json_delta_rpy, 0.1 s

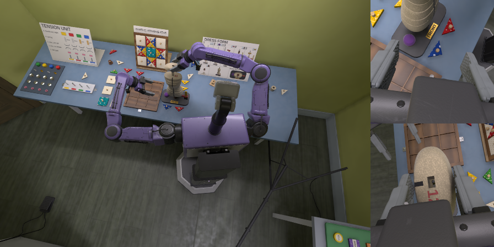R 491 188 401, 17 68 -71, 97 -25 0, 57. L 442 350 248, 7 -70 -71, -100 -9 0, 89. Base. Camera -251 170 1331, 36 -2 -93, -8 -100 -1

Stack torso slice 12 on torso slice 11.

{"right": {"grip": 0.51}}
